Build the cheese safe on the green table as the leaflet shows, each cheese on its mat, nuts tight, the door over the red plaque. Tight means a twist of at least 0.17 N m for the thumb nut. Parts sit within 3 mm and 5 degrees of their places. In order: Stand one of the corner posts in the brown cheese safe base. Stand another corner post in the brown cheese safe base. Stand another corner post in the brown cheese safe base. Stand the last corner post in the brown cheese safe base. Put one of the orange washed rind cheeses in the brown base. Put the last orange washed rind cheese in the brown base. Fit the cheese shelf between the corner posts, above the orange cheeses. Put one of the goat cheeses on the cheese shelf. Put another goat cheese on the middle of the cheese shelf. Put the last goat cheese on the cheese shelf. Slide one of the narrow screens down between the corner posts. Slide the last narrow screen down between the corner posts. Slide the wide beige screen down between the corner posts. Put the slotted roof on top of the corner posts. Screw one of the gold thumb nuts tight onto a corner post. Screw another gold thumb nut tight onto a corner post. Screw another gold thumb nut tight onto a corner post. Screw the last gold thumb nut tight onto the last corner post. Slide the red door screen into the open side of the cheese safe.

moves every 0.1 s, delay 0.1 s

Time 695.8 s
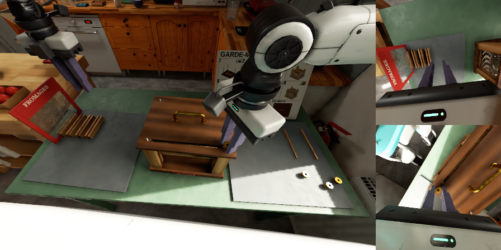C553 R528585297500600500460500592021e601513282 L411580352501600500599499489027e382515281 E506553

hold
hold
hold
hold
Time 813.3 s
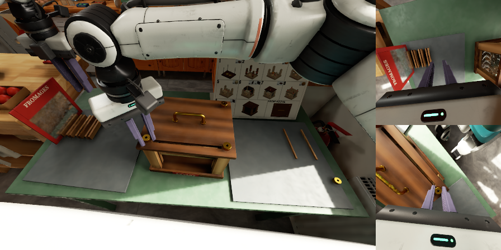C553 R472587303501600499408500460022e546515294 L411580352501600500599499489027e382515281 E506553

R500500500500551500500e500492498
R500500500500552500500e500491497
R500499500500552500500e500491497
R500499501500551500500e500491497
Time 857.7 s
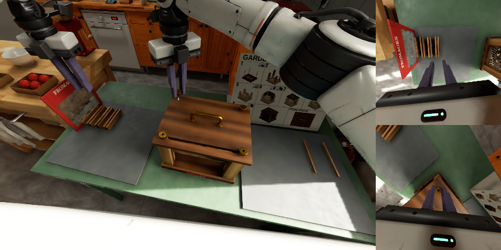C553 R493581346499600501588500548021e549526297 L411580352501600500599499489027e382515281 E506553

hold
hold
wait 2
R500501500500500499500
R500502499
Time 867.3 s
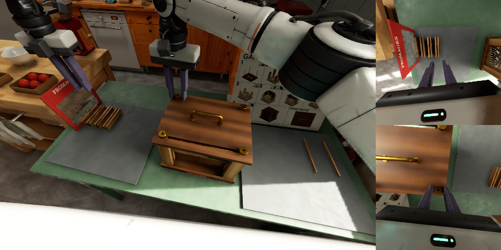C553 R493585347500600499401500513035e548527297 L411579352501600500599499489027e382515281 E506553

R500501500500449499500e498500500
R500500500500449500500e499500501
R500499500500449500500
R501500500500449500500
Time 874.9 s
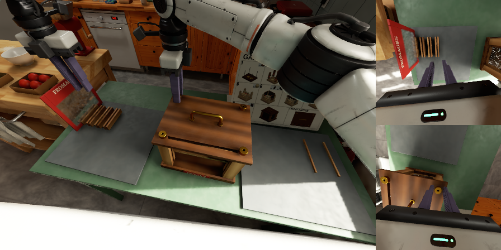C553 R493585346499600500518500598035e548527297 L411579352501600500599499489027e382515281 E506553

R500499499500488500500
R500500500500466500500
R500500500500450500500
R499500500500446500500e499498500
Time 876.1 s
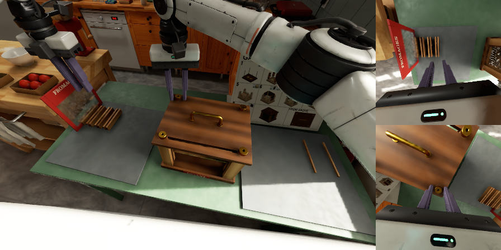C553 R493585347500600499403500476035e548527297 L411579352501600500599499489027e382515281 E506553

R500500500500445500500
R501500501500446500500
R500500500500446500500
R500500499500446500500e499498501
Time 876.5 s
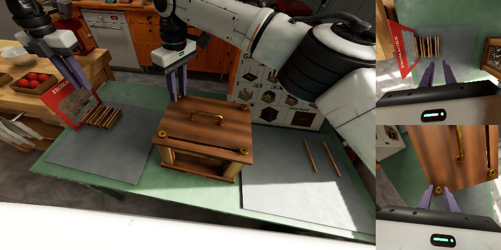C553 R493585347501600500452500412035e548527297 L411579352501600500599499489027e382514281 E506553

R499500499500445500500e500497500
R499500500500445500500e499499500
R500500500500446500500e500500500
R500500501500446500500e499500500
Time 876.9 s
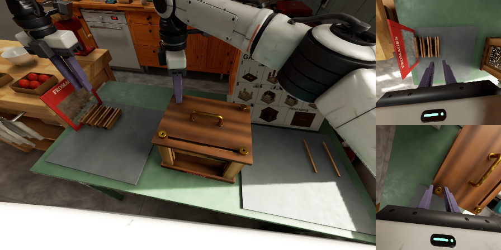C553 R492585346501600500532500405035e548527297 L411579352501600500599499489027e382515281 E506553

R500500501500446500500e499500500
R500500500500446500500
R500500500500446500500
R500500500500445500500
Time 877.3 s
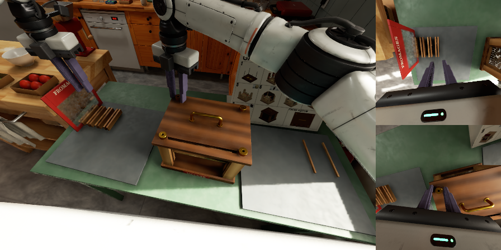C553 R493586346501600500591500459035e548528297 L411580352501600500599499489027e382515281 E506553

R500500500500445500500
R500500500500446500500e501498499
R500500500500458500500
R500499501500480500500
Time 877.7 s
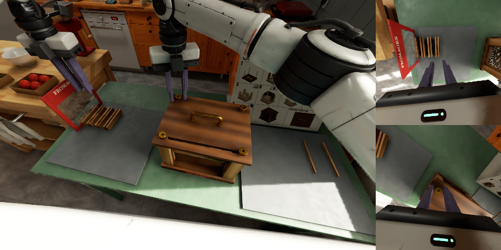C553 R493585346500600501593499538035e548527296 L411579352501600500599499489027e382515281 E506553

hold
hold
hold
R500501500500500500493
hold
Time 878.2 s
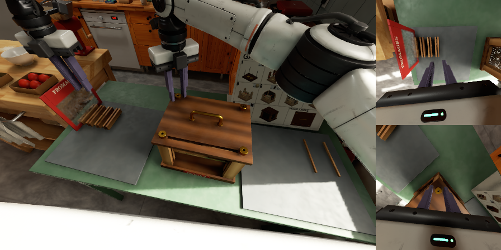C553 R493585346500600501588500547035e547527296 L411579352501600500599499489027e382515281 E506553

R501500500
R501500500500500500493
R500500500
R500500500500500500493
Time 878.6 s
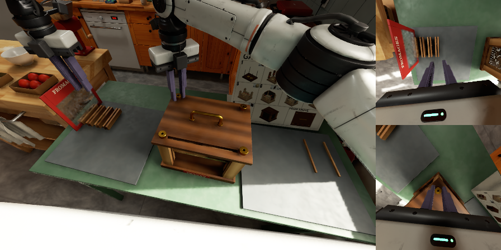C553 R493585346500600501588500547024e548527296 L411579352501600500599499489027e382515281 E506553

hold
hold
R500500500500505500500
R500501500500512500493
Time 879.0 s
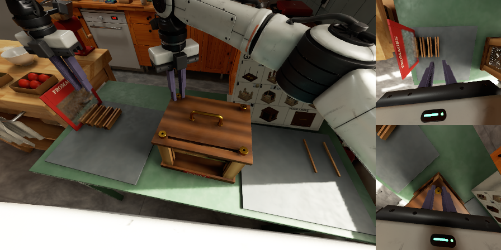C553 R493585346500600501589500546021e548527296 L411579352501600500599499489027e382515281 E506553

R500501500500524500504
R500501500500539500500
R500501500501548500500e501499501
R500501500501551500500e503498500
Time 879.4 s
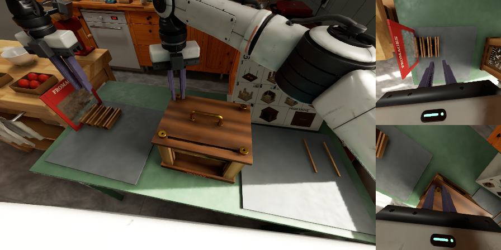C553 R493585346500600501600500502021e548527297 L411579352501600500599499489027e382514281 E506553

R500501500500551500500e500499500
R499501500500551500500
R499501500500552500500
R500501500500552500500
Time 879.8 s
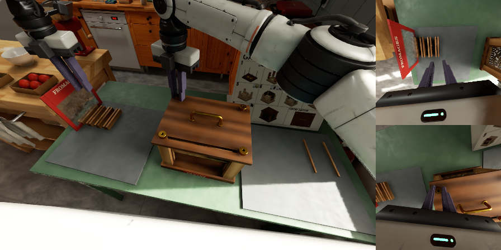C553 R493585346501600501573500431021e548528297 L411579352501600500599499489027e382515281 E506553

R499501500500551500500e501499499
R499501501500551500500e501497499
R499501501501551500500
R499501501501551500500
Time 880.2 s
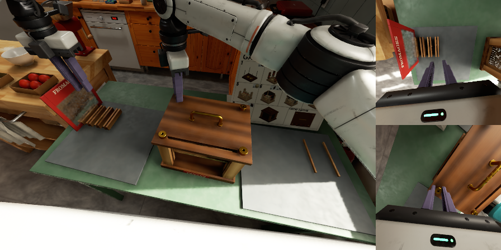C553 R493586346502600500503500400021e548528297 L411580352501600500599499489027e382515282 E506553

R499501501500552500500
R499501501500552500500
R499501501501551500500e500498500
R499501501501551500500e500497500
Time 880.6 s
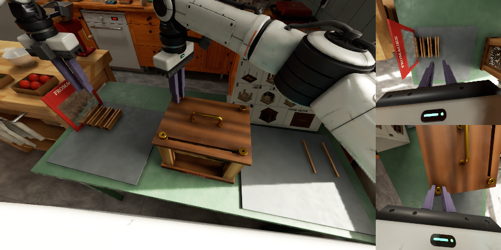C553 R493586346501600499432500427021e548528297 L411580352501600500599499489027e382515281 E506553

R499501502501552500500e499499500
R499501502501552500500
R500501502501551500500
R500501502501551500500
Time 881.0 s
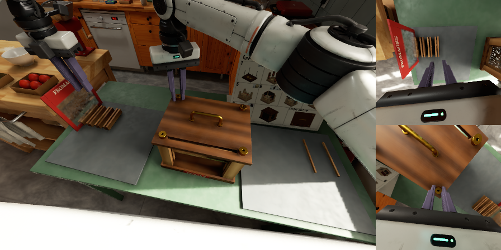C553 R493586347500600499400500497021e548528297 L411579352501600500599499489027e382515282 E506553

R500501502501552500500e501498500
R500501501501552500500e500497501
R500501501501551500500e500499501
R501501502501551500500
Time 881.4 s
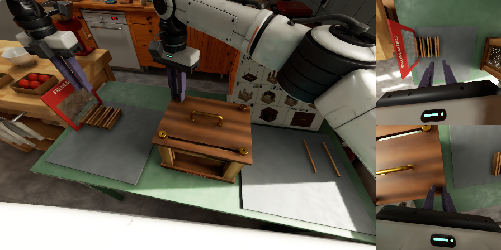C553 R493586346500600499427500568021e548527297 L411579352501600500599499489027e382515281 E506553

R501501501500552500500
R501501501500552500500
R500501501501543500500e500498501
R501500501500528499500
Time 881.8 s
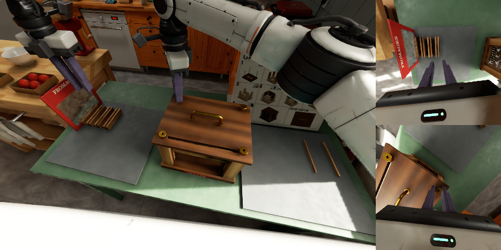C553 R493585346499600500494500600021e548527297 L411579352501600500599499489027e382514281 E506553

R501500501500516500500
R501500501501510500500
R500500501500506500500
hold
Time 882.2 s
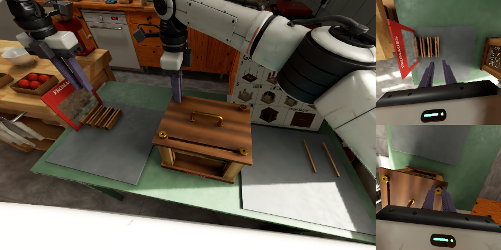C553 R493586346499600500518500598021e548527297 L411580352501600500599499489027e382515281 E506553

hold
R500500501500499500515
R500500501501499500513
hold
R500500501500500500500
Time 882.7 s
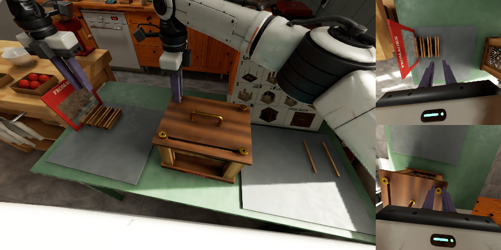C553 R493586346499600500519500598021e549527297 L411580352501600500599499489027e382515281 E506553

hold
hold
R500500499500496500500
R500500500500478500500
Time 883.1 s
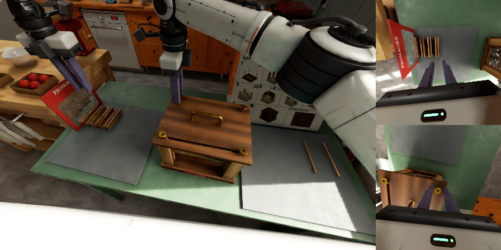C553 R493586346499600500518500598034e548527297 L411580352501600500599499489027e382515281 E506553

R500500500500460500500
R499500500500451500500
R500500500500449500500e500498500
R500500500500449500500e500497500
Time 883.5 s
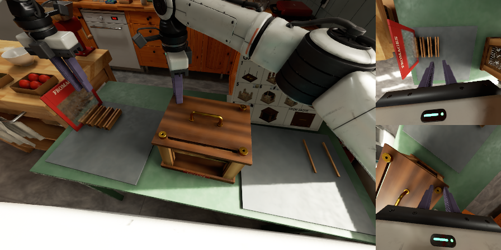C553 R493586347499600499459500591034e548528297 L411580352501600500599499489027e382515281 E506553

R500500500500450500500e500498500
R500500499500450500500
R501500500500449500500
R501500500500449499500
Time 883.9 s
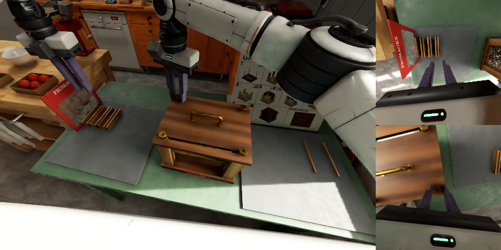C553 R493586347500600499407500538034e549528297 L411580352501600500599499489027e382515281 E506553

R500500500500450499500
R499501500500450500500e499498500
R500501500500449500500
R500500500500449500500
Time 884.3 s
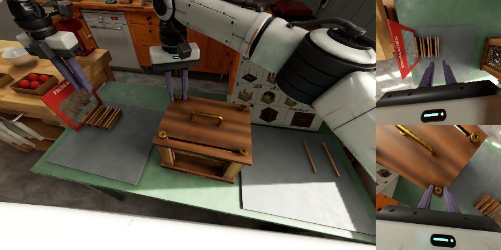C553 R493586347501600500407500462034e549527297 L411579352501600500599499489027e382515281 E506553

R500500500499450500500
R500500500499450500500
R500500500500449500500e500498500
R500500500501449500500e501497501
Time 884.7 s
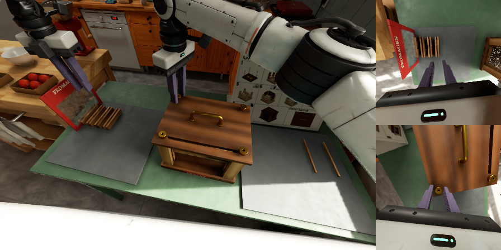C553 R492586346501600499460499408034e548528297 L411579352501600500599499489027e382515281 E506553

R500499500500450500500e500498500
R500500500500450500500e499500500
R500500500500449500500
R500500501500449500500
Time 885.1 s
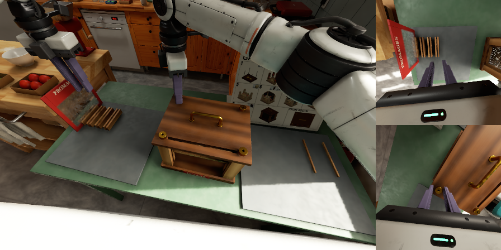C553 R492585346501600500535500406034e548527297 L411579352501600500599499489027e382515281 E506553

R500500500500450500500
R500501500500450500500e501498500
R500500501500449500500
R500499500500449500500
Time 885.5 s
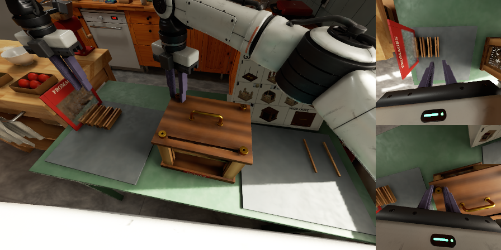C553 R493586346501600501590500457034e548527297 L411579352501600500599499489027e382515281 E506553

R500500499500450500500
R500499500500450500500
R500500500500453500500e501498500
R500500500500470500500
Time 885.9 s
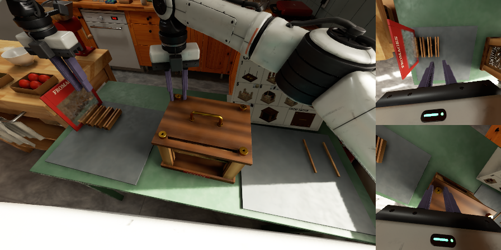C553 R493586346500600501595500531034e548528297 L411579352501600500599499489027e382515281 E506553

hold
hold
hold
R500500500500500500493
hold
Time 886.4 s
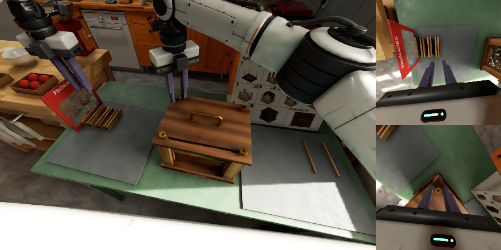C553 R493586346500600501588500547034e548528297 L411580352501600500599499489027e382515281 E506553

hold
R500500500500500500493
hold
R500500500500500500493
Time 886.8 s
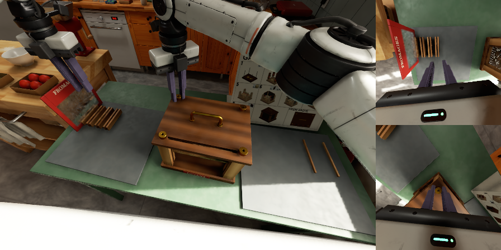C553 R493586346500600501588500548021e548528297 L411580352501600500599499489027e382515281 E506553

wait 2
R500500500500505500500
R500501500500512500500
R500501500500524500500
R500502500500539500500
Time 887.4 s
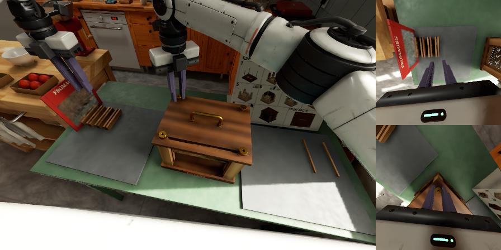C553 R493586346500600501594500535021e548528297 L411580352501600500599499489027e382515281 E506553

R500502500500548500500
R500502500500551500500e500499500
R500502500500552500500e502497499
R500502500500552500500
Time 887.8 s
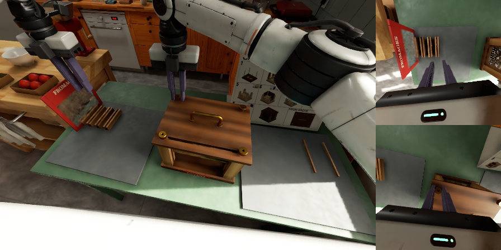C553 R493586346501600501594500465021e548528297 L411580352501600500599499489027e382515281 E506553

R500502500500551500500
R500501500501551500500
R499501500501551500500
R499501501500551500500e499499499
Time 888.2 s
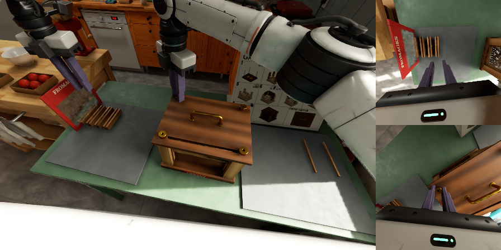C553 R493585346501600501541500409021e549528297 L411579352501600500599499489027e382515281 E506553

R499501501500552500500e499498499
R499501501500552500500e500499499
R499501501500551500500
R499501501501551500500
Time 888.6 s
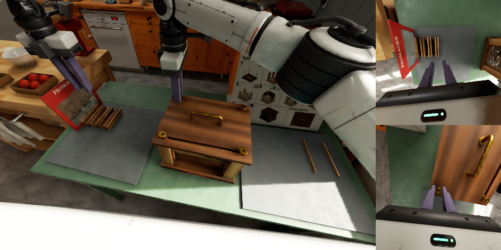C553 R492586346501600499465500406021e548527297 L411579352501600500599499489027e382515282 E506553

R500501501501552500500
R500501501500552500500e501499499
R500501501500551500500e501498499
R500501501501551500500e501499500
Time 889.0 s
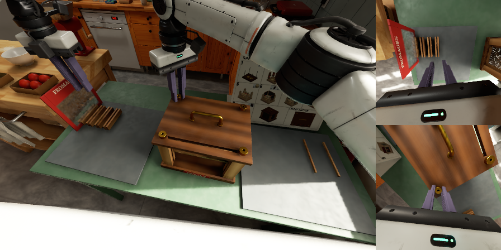C553 R493586347501600499409501458021e548527297 L411579352501600500599499489027e382515282 E506553

R500501501501552500500e501500500
R500501501500552500500e501500499
R500501501500551500500
R500501501501551500500
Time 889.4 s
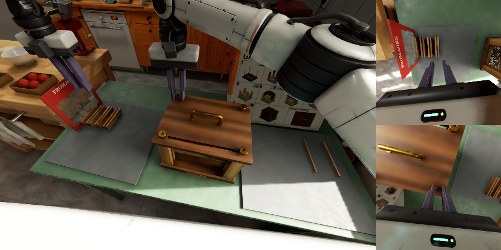C553 R493585347500600499406501534021e548527297 L411579352501600500599499489027e382515281 E506553

R500501501501552500500
R500501501501552500500
R500501501501551500500e502498500
R500501501501551500500e502497500
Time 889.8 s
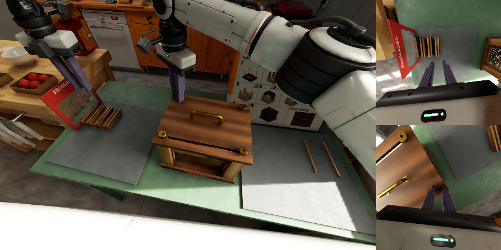C553 R493586346500600499458501591021e548527297 L411579352501600500599499489027e382514281 E506553

R500501501501543500500e502499500
R500501501501528500500
R500501501501516500500
R500501501501510500500
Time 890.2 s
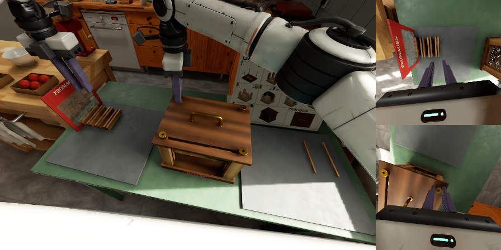C553 R493586346500600500511500599021e548528297 L411580352501600500599499489027e382515281 E506553

R500501501500506500500
hold
hold
R500501501500499500515
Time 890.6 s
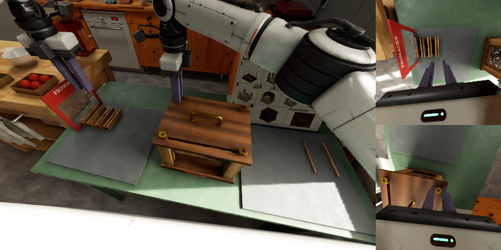C553 R493586346500600500519500598021e548528297 L411580352501600500599499489027e382515282 E506553

R500501501500499500513
hold
hold
R500500500500496500500
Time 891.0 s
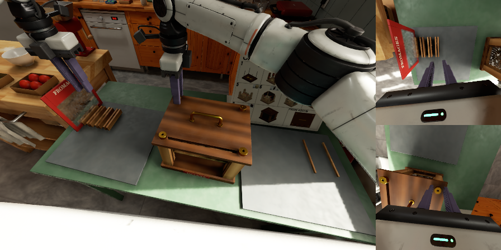C553 R493587346500600500518500598034e548528297 L411580352501600500599499489027e382515281 E506553

R500500500500477500500
R500500500500457500500
R500500499500447500500
R500500500500445500500e500498500
